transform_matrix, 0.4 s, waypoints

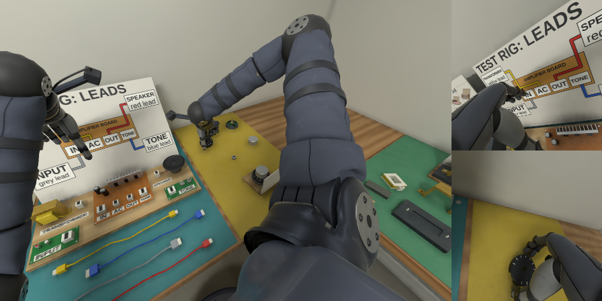R 514 -451 15, 0 0 -100, 53 -85 0, 66, tips 15 6 124, 24 87 126, 6 87 125, -10 40 66, -21 39 60. L 604 -87 190, 0 0 -100, -100 0 0, 96, tips 15 12 123, 21 -106 124, 4 -106 125, -13 -107 122, -28 -104 102. Camera 101 -65 479, 45 -57 -68, -78 -62 0
right matrix: 0.848 0.529 0.004 0.514 0.529 -0.848 0.002 -0.451 0.004 0.000 -1.000 0.015; gripper: 0.066; thumb: 0.015 0.006 0.124; index: 0.024 0.087 0.126; middle: 0.006 0.087 0.125; ring: -0.010 0.040 0.066; little: -0.021 0.039 0.060
left matrix: 0.000 -1.000 0.000 0.604 -1.000 0.000 0.001 -0.087 -0.001 0.000 -1.000 0.190; gripper: 0.096; thumb: 0.015 0.012 0.123; index: 0.021 -0.106 0.124; middle: 0.004 -0.106 0.125; ring: -0.013 -0.107 0.122; little: -0.028 -0.104 0.102

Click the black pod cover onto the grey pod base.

right matrix: 0.848 0.530 0.003 0.513 0.530 -0.848 0.003 -0.451 0.004 -0.001 -1.000 0.014; gripper: 0.054; thumb: 0.015 0.011 0.124; index: 0.024 0.083 0.126; middle: 0.006 0.084 0.125; ring: -0.011 0.041 0.066
left matrix: 0.001 -1.000 -0.001 0.604 -1.000 -0.001 0.001 -0.087 -0.001 0.001 -1.000 0.189
